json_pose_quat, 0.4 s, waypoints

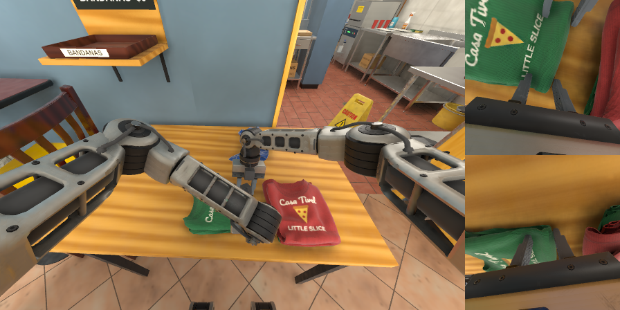R 436 -48 20, -35 7 -94, -1 -100 -7, 39. L 314 -45 22, 34 7 -94, 2 -100 -7, 40. Base. Head 0 45. Camera 121 0 527, 71 0 -71, 0 -100 0
{"right": {"position": [0.436, -0.048, 0.020], "rotation": [0.036, -0.984, -0.002, 0.176], "gripper": 0.039}, "left": {"position": [0.314, -0.045, 0.022], "rotation": [0.035, -0.984, -0.005, -0.172], "gripper": 0.040}, "base": [0.000, 0.000, 0.000], "head": [-0.001, 0.786]}

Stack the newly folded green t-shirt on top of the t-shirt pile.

{"right": {"position": [0.436, -0.047, 0.018], "rotation": [0.032, -0.984, -0.006, 0.175], "gripper": 0.032}, "left": {"position": [0.314, -0.043, 0.019], "rotation": [0.035, -0.985, -0.005, -0.172], "gripper": 0.035}}
